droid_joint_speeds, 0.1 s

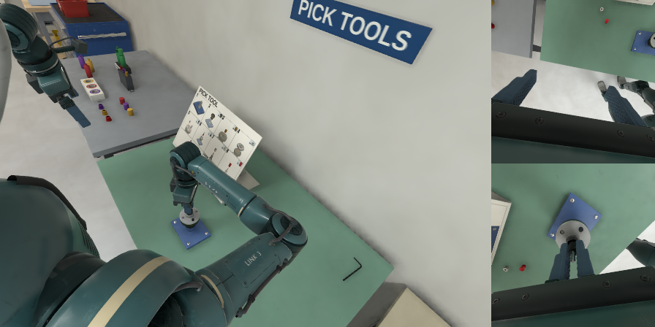R joints 65 25 -76 104 -111 97 150, 410 -57 128, 0 0 -100, -97 -26 0, 11. L joints 117 63 -88 122 99 -98 -155, 404 254 379, 30 2 -95, -54 -82 -19, 110. Torso joints 494. Base. Camera 29 -320 747, 71 20 -68, 37 -92 11

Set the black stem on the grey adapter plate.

[0.18, 0.05, -0.23, -0.05, 0.13, -0.20, -2.14, 0.76, -0.01, 0.00, 0.00, -0.01, -0.01, 0.01, 0.00, 0.00, 0.001, 0.000, 0.000, 0.00]
